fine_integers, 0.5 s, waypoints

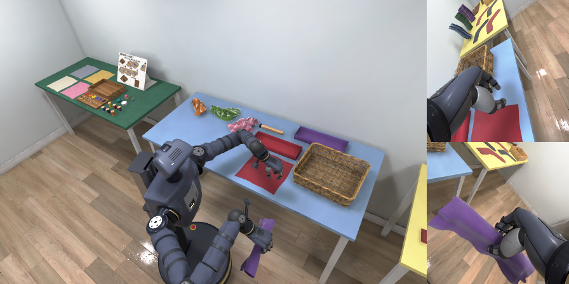R 509 -132 202, 1 0 -100, 100 0 1, 28, tips 17 16 125, 21 61 127, 4 58 127, -12 55 122, -28 51 109. L 497 248 202, 0 0 -100, -100 0 0, 12, tips 15 -28 124, 15 -66 125, 7 -43 74, -10 -40 66, -21 -39 59. Base. Camera 580 -661 1336, -30 66 -69, 94 32 -10
50873,-13188,20246,22222,22174,145,2786,1681,1620,12525,2074,6050,12668,389,5763,12698,-1231,5490,12230,-2788,5115,10934,49732,24790,20202,-22244,22179,3,1206,1520,-2758,12441,1490,-6595,12534,659,-4333,7379,-985,-4042,6554,-2106,-3907,5924,0,0,0

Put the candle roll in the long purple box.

50949,-13191,20237,22232,22183,127,1332,1560,3633,12199,2067,4975,12377,430,5125,12438,-1272,5202,12132,-2756,5039,10907,49811,24778,20159,-22248,22188,18,1205,1532,-2741,12437,1475,-6550,12525,652,-4336,7393,-991,-4072,6532,-2098,-3930,5913,12709,0,0
